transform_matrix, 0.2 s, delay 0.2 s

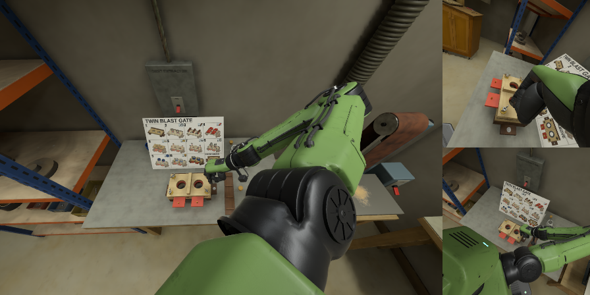R 318 -243 187, 3 24 -97, 89 44 13, 0, tips 21 44 80, 17 48 125, 6 43 75, -10 40 66. Base. Head -49 52. Camera 100 -57 779, 41 -47 -78, -75 -66 0
matrix: -0.461 0.887 0.028 0.318 0.865 0.443 0.235 -0.243 0.196 0.133 -0.971 0.187; gripper: 0.000; thumb: 0.021 0.044 0.080; index: 0.017 0.048 0.125; middle: 0.006 0.043 0.075; ring: -0.010 0.040 0.066
base: 0.000 0.000 0.000
head: -0.849 0.900

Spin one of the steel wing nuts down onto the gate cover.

matrix: -0.278 0.950 0.144 0.311 0.948 0.246 0.203 -0.248 0.157 0.192 -0.969 0.169; thumb: 0.022 0.045 0.081; index: 0.017 0.049 0.125
